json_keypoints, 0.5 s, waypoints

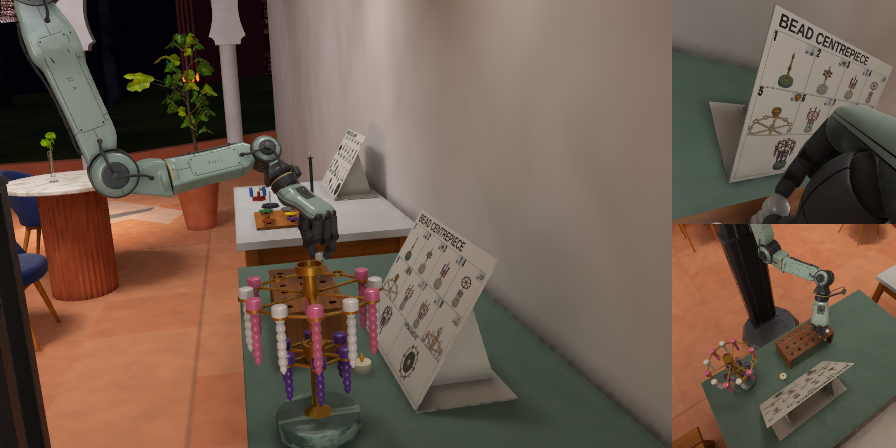R 616 25 179, 2 -2 -100, 70 -72 3, 7, tips 20 38 148, 21 76 149, 9 54 78, -13 51 69. Camera 400 -1418 594, 17 96 -23, 98 -19 -5
{"arm": {"points": [613.6, 27.2, 298.9, 606.5, 35.2, 178.6, 625.7, 15.5, 179.3], "thumb": [19.5, 38.3, 148.0], "index": [20.7, 76.1, 149.3], "middle": [8.5, 53.5, 77.6], "ring": [-13.2, 50.7, 68.8]}}

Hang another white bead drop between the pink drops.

{"arm": {"points": [607.3, 9.4, 398.1, 602.5, 14.5, 277.9, 616.4, 0.2, 278.4], "thumb": [19.8, 42.4, 147.1], "index": [20.7, 72.4, 148.4], "middle": [8.5, 53.6, 77.6], "ring": [-13.2, 50.3, 69.5]}}
